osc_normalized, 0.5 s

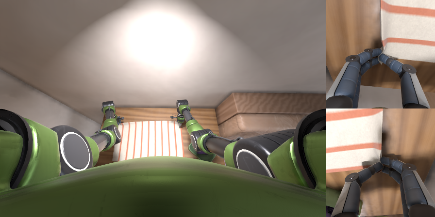R 408 -145 814, 2 0 -100, 100 1 2, 0, tips 0 -5 141, 12 8 144, -12 7 144. L 394 403 815, 2 0 -100, -100 -2 -2, 0, tips 0 5 141, 12 -6 144, -12 -7 144. Base. Head 0 66. Camera 95 1 1820, 40 0 -91, 0 -100 0

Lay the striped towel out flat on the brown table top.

[-0.002, 0.000, -0.007, 0.000, 0.000, 0.000, 1.00, 0.000, 0.000, 0.000, 0.000, 0.000, 0.000, 0.000, 0.000, 0.000, -0.005, 0.000, -0.008, 0.000, 0.000, 0.000, 1.00, 0.000, 0.000, 0.000, 0.000, 0.000, 0.000, 0.000, 0.000, 0.000, 0.000, 0.000, 0.000, 0.000, 0.000]
